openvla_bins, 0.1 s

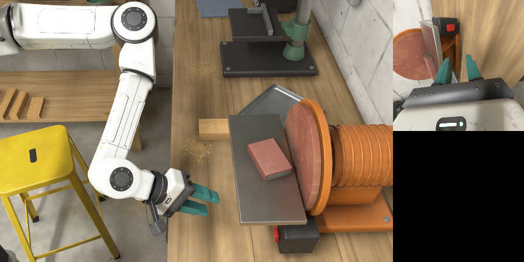R 25 161 820, 81 32 49, -54 72 44, 35. Camera 841, 0 -68 -73

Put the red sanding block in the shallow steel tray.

126 115 128 120 121 138 192
